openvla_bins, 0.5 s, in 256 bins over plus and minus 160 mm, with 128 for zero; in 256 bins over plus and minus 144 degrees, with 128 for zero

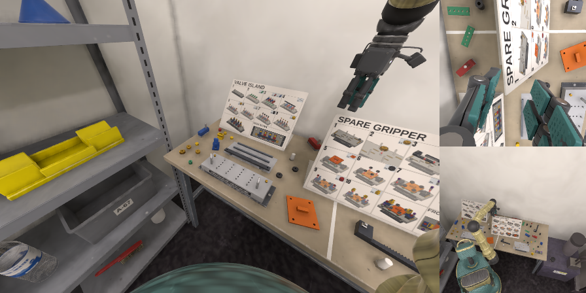R 429 -144 474, 0 78 63, -80 38 -47, 43. Base. Camera 502, 0 -78 -63

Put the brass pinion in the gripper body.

59 139 153 128 118 120 98 128 128 128
